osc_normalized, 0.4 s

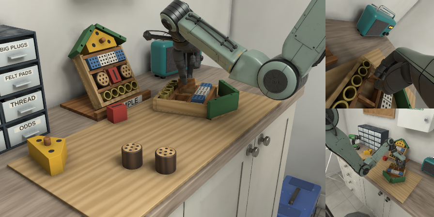R 613 -90 93, -7 -6 -100, 39 -92 3, 3, tips 20 45 148, 31 67 150, 9 67 150, -13 52 68. Base. Camera -59 805 469, 60 -69 -40, -76 -65 0

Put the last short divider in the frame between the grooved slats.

[0.011, 0.003, -0.035, 0.008, -0.020, 0.000, 1.00, 0.000, 0.000, 0.000, 0.000, 0.000, 0.000, 0.000, 0.000, 0.000, 0.000, 0.000, 0.000, 0.000, 0.000, 0.000]
